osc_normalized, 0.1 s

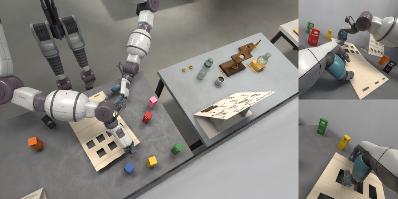R 785 66 44, 21 3 -98, 97 10 21, 27, tips 24 25 135, 25 89 135, 9 54 87. L 494 101 24, 9 -87 -49, -97 3 -23, 40, tips 24 -28 153, 30 -89 155, 5 -88 155. Base. Camera 978 -81 1049, -34 35 -88, 49 86 15

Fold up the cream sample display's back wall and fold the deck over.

[-0.032, -0.001, 0.092, 0.011, -0.111, 0.004, 0.81, 0.000, 0.000, 0.000, 0.000, 0.000, 0.000, 0.000, 0.002, -0.009, 0.000, 0.000, 0.000, 0.000, 0.000, 0.000, 0.26, 0.000, 0.000, 0.000, 0.000, 0.000, 0.000, 0.000, 0.000, 0.000, 0.000, 0.000, 0.000]
